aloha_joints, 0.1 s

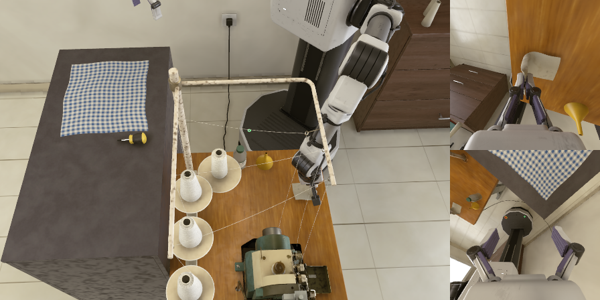R joints 152 6 78 0 -74 0, 584 -276 469, 0 9 -100, -5 -100 -9, 96. L joints 114 15 91 -25 -41 55, 499 377 66, -31 11 -94, 68 -67 -30, 2. Torso joints 657. Camera 1110 535 1196, -38 -36 -85, -68 73 0
[1.996, 0.264, 1.596, -0.442, -0.721, 0.968, 0.02, 2.658, 0.100, 1.367, -0.002, -1.291, 0.002, 1.00, 0.657]

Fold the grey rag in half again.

[1.897, 0.159, 1.431, -0.418, -0.915, 1.015, 0.00, 2.658, 0.101, 1.367, -0.001, -1.291, 0.001, 1.00, 0.657]
